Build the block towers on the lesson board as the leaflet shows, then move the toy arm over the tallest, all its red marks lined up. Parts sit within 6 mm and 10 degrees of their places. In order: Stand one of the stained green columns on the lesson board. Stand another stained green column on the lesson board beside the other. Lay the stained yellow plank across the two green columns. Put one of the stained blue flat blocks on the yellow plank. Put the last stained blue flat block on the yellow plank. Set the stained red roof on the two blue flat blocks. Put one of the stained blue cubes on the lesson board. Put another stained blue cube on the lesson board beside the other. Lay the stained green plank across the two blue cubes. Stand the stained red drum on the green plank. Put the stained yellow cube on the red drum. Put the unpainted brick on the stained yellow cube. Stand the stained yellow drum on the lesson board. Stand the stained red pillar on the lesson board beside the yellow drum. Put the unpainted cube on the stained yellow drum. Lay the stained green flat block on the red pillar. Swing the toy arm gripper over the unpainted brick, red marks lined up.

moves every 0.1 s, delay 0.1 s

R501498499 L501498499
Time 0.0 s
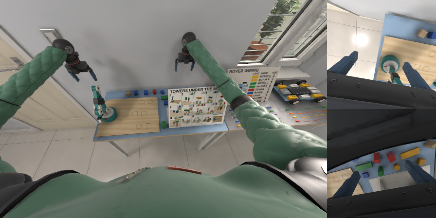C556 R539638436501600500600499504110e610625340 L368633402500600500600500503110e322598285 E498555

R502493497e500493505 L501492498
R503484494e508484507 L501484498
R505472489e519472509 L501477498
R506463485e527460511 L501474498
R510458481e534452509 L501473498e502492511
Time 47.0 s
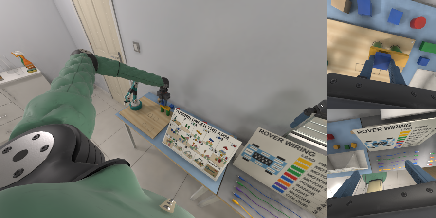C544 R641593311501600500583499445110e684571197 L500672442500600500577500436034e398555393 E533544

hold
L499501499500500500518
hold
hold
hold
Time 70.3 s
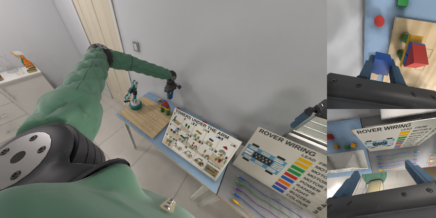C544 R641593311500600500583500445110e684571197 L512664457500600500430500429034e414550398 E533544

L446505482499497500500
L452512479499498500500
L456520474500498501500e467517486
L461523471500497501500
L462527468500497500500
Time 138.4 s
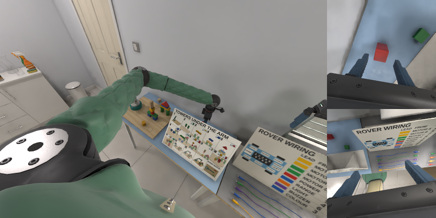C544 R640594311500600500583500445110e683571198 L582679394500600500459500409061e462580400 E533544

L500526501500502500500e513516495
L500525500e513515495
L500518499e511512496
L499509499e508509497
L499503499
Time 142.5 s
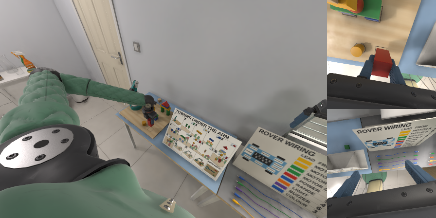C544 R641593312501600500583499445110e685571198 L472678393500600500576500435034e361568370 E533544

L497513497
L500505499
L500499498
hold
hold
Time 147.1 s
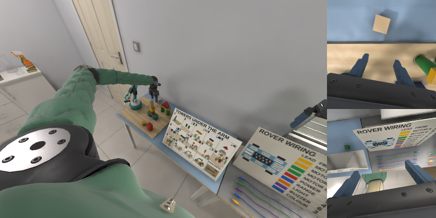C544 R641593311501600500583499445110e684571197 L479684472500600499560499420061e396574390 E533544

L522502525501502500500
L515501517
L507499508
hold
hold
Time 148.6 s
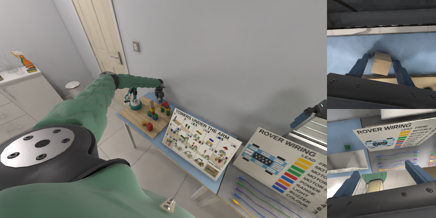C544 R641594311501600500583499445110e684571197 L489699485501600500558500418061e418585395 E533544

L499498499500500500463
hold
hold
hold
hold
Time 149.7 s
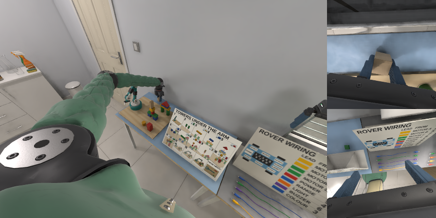C544 R641594311500600500583499445110e684571197 L488694485500600500558500418034e415583395 E533544

L483458476500497500500e471478495
L477465466500496500500
L474476460499496500500
L471484458499496500500
L469487456499496500500
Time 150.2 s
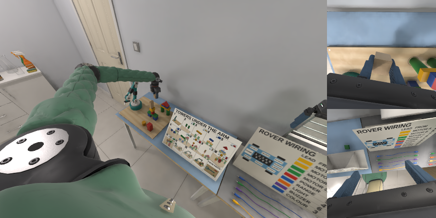C544 R641593311500600500583499445110e684571197 L479675471500600501562501421034e393571389 E533544

L468487454499496500500e461490479
L469487452499496500500e463489478
L471488452499496500500e464492476
L471489451499495500500e466493475
L473490451499495500500
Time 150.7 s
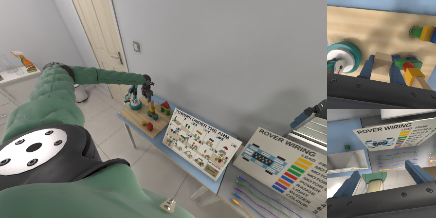C544 R641593311501600500583499445110e685571197 L463669448500600501568500426034e369565376 E533544

L480494448500495500500
L488502444500495501500
L498509444499495500500
L505515447499496500500
L508521455499497500500
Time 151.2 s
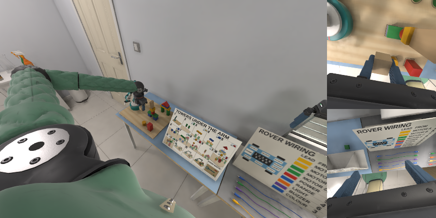C544 R642594312501600500583499445110e685572198 L454669420500600501574500433034e353563362 E533544

L509523464500497500500
L506522477500498500500
L502518489
L500510496
hold
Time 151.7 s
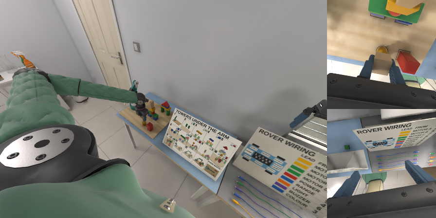C544 R641594312500600500583499445110e685571198 L457681404500600500577500436034e353565362 E533544

hold
hold
hold
L500506498
L501512497e510502510
L501511497e509502509
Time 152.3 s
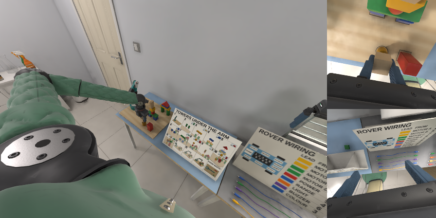C544 R641594312501600500583499445110e685571198 L457683404500600500577500436034e354566363 E533544

L501506498
L499503498
L500499499500500500518
hold
L500498498
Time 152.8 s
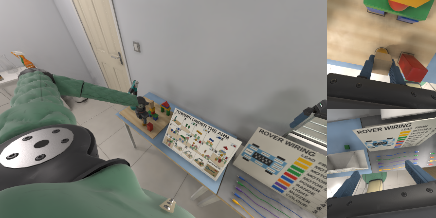C544 R641594312501600500583499445110e685571198 L457687404500600500577500436038e355567364 E533544

hold
L500497499
L500489499
L500479499
L501468499
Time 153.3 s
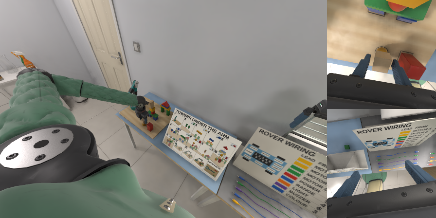C544 R641594312500600500583499445110e685571198 L457685403500600500577500436052e355566364 E533544

L501463499
L500469498
L501478499
L500488500
hold
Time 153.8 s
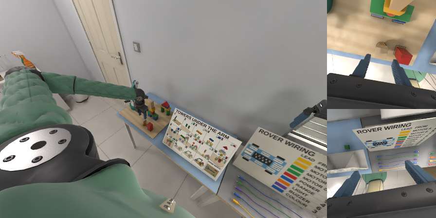C544 R642594312501600500583499445110e685572198 L457670404500600500577500436052e350563360 E533544

L500499499
hold
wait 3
L500498498
hold
hold
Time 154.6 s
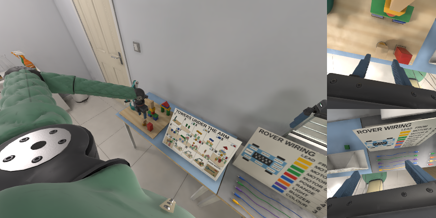C544 R641594312501600500583499445110e685571198 L457670403500600500577500436052e350562359 E533544

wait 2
Le505499506
hold
Le505496507
hold
Le506494508
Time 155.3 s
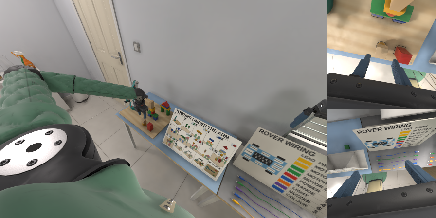C544 R642593312501600500583499445110e685571198 L457670403500600500577500436052e350561360 E533544

hold
Le507496508
hold
Le507494508
hold
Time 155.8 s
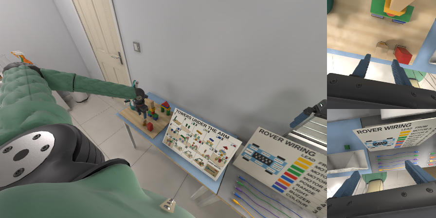C544 R641593312501600500583499445110e685571198 L457669404500600500577500436052e351559361 E533544

Re500501505 Le508492508
hold
Re500501505 Le508491508
hold
hold
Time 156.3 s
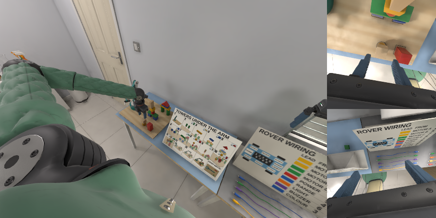C544 R641593312501600500583499445110e685571198 L457670403500600500577500436052e352555362 E533544

hold
hold
L502487499
L505475498
Re500502503 L511466499499500501500e503501503
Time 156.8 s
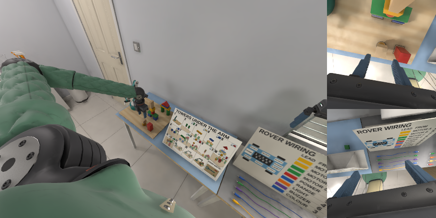C544 R641593312501600500583499445110e685571198 L458666403500600500577500436052e352555361 E533544

L520464502499500501509e511502512
Re500504505 L532475504498500502500e527498527
L543486507497501503500
L548497508496501504500
L551502509496501503500
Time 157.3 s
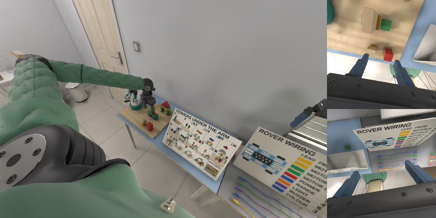C544 R642593312501600500583499445110e685571198 L473654406496600496577500436061e360554369 E533544

L551503509496501503500
L551503509497501503500
L551504507497501503500e564499535
L552505506497501503500e566499532
L551506504496501503500e566503528
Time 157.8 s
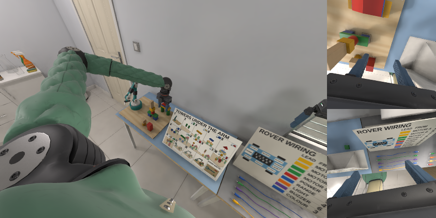C544 R641593311501600500583499445110e685571198 L501657411490599489576500435061e389552389 E533544

Re499506507 L550508501496501503500e563507523
L551509497497501503500e564508520
L548510492497501503500e562510516
L550509488496501503500e564513513
L549511483496501503500e563515510
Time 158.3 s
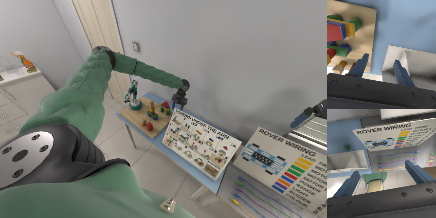C544 R641593311500600500583499445110e684572197 L528663409483597482574501433061e420554400 E533544

L546513479496501503500e561516507
Re500503505 L541514476497501503500e556518504
L540515474497501503500e554519501
L541515471496500503500e557519499
Re500503506 L537519468496500503500e552523496
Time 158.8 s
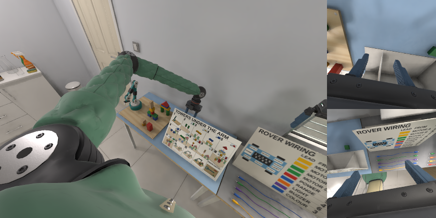C544 R641593311500600500583500445110e684571197 L552671397476594475573501432061e448561402 E533544

L534519466497501503500e548524494
L531517465497501502500e546523492
L531518462496501503500e546525490
L532516463496501503500e548524488
L533518463497501502500e549526486
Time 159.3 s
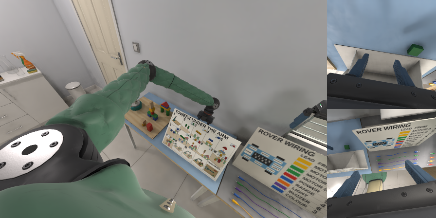C544 R640594311500600500583500445110e683571197 L571682378470590469572501431061e472571400 E533544

L533516464497501502500e547525484
L529514468497500502500e541522484
L522510474498500502500
L513506484499501501500
L506501492
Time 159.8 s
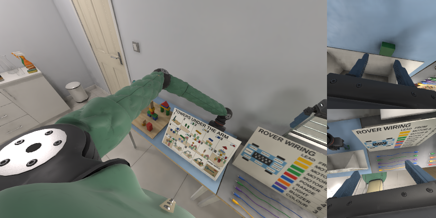C544 R640594311500600500583500445110e683571198 L585689362465587465571501430061e492580393 E533544

hold
hold
hold
hold
hold
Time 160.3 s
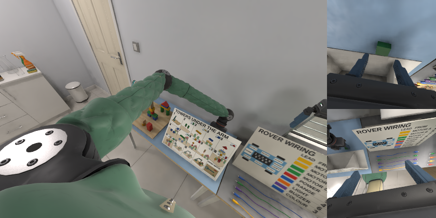C544 R640593311500600500583500445110e683571198 L587690361465587465571500429061e494581392 E533544

L499499500
L498499501
hold
L498499500
hold
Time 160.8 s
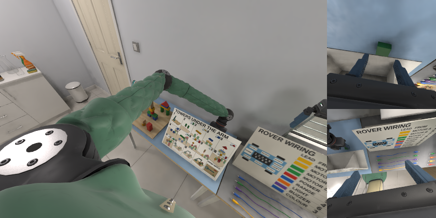C544 R640593311500600500583500445110e683571198 L586690361465587465571500429061e494581392 E533544

hold
L499504501499499500500
L499510502
L498514501
L499513499
L499510499
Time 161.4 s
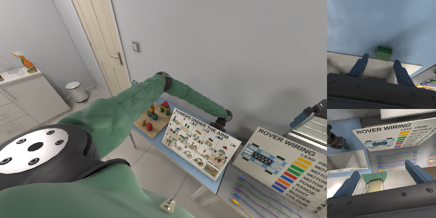C544 R640593311500600500583500445110e683571198 L586694362465586464572500430061e494584391 E533544

L499506500
hold
hold
L499499500500500500463
Le508502496
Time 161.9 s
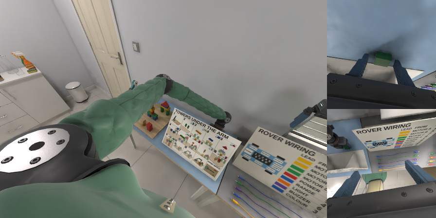C544 R640593311500600500583500445110e683571198 L586698361465587464572500430061e495587390 E533544

hold
hold
hold
hold
L499496500
L499487500
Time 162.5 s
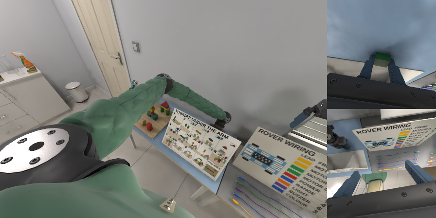C544 R640594311500600500583500445110e683571198 L587698361465586464572500430034e495586390 E533544

L497477501500501500500
L488470507500504500500
L478467515500507500500e486479509
L469470522500511500500e481477510
L462473527500514500500e478479510
